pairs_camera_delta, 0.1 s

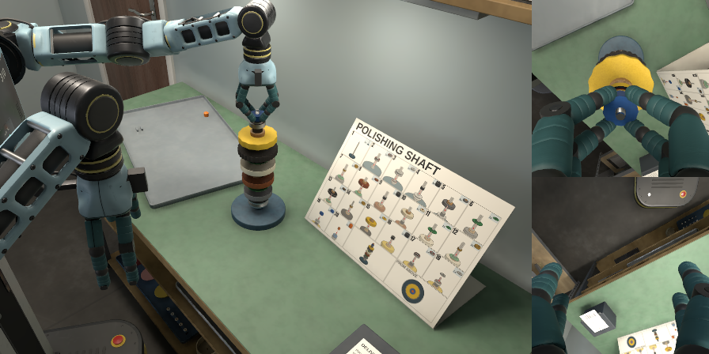R -210 95 636, 0 80 60, -20 -59 78, 112, tips 19 -66 131, 19 66 131, -19 66 131, -19 -66 131. L -20 -150 1033, -1 80 60, 100 -3 6, 7, tips 19 12 129, 19 -11 129, -19 -12 129, -19 11 130. Base. Camera 812, 0 -80 -60

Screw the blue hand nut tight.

R: position x=+0 y=+0 z=+0 rotation rx=-0.1 ry=+0.0 rz=+0.0 | L: position x=+0 y=-2 z=+0 rotation rx=+0.2 ry=-0.2 rz=-0.2 grip=-7 thumb thumb_x=+0 thumb_y=-4 thumb_z=-2 index index_x=+0 index_y=+7 index_z=-3 middle middle_x=+0 middle_y=+7 middle_z=-3 ring ring_x=+0 ring_y=-7 ring_z=-3 | base forward=+0 left=+0 turn_left=+0.0
